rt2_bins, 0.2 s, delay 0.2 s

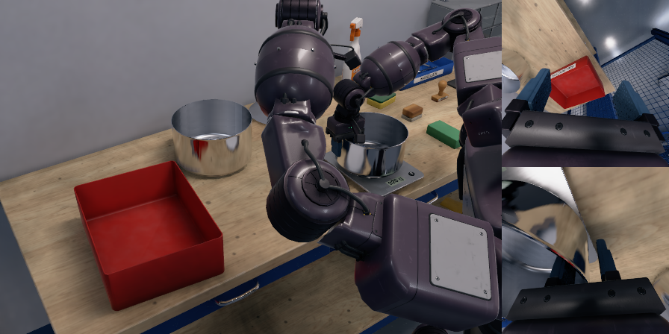R 437 -445 95, 0 0 -100, 82 57 0, 33. L 532 -30 446, 0 0 -100, 0 100 0, 94. Camera 425 855 930, 17 -80 -58, -98 -21 -1

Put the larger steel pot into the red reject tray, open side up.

0 137 128 156 128 128 123 132 128 128 128 128 128 128 0
